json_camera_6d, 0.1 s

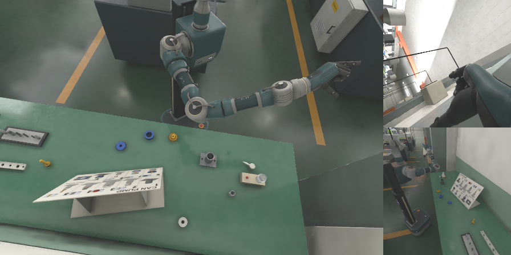R 545 -170 638, 96 25 7, 26 -85 -47, 72, tips 15 -12 123, 16 105 124, 6 43 74, -10 40 66, -21 39 60. Base. Camera 1753, 8 -47 -88
{"arm": {"position": [0.545, -0.170, 0.638], "rotation": [0.056, -0.468, 0.882, 0.258, -0.846, -0.466], "gripper": 0.072, "thumb": [0.015, -0.012, 0.123], "index": [0.016, 0.105, 0.124], "middle": [0.006, 0.043, 0.074], "ring": [-0.010, 0.040, 0.066], "little": [-0.021, 0.039, 0.060]}, "base": [0.000, 0.000, 0.000]}

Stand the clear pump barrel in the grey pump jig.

{"arm": {"position": [0.533, -0.092, 0.637], "rotation": [0.248, -0.780, 0.574, 0.267, -0.515, -0.815], "gripper": 0.072, "thumb": [0.015, -0.012, 0.123], "index": [0.016, 0.106, 0.124], "middle": [0.006, 0.043, 0.074], "ring": [-0.010, 0.040, 0.066], "little": [-0.021, 0.039, 0.060]}, "base": [0.000, 0.000, 0.000]}
